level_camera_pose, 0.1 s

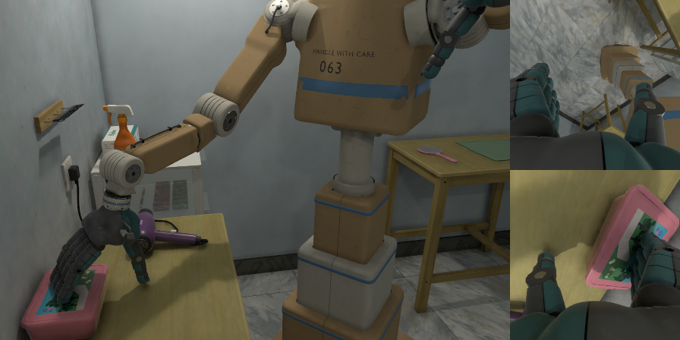R -358 568 795, -23 96 -16, -79 -28 -54, 156, tips 0 -96 181, 43 94 183, 14 94 183, -14 94 183, -43 94 183. L 418 98 749, 0 100 0, -82 0 57, 156, tips 0 97 180, 43 -93 183, 14 -93 183, -14 -93 183, -43 -93 183. Camera 626, 0 36 93, 100 1 0
R410642449477596484421472446156t500500500i500500500m500500500r500500500l500500500 L604524437500600500418500557156t500500500i500500500m500500500r500500500l500500500

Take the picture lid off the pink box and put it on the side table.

R411643449477596485421472446156i500499500m500499500r500499500l500499500
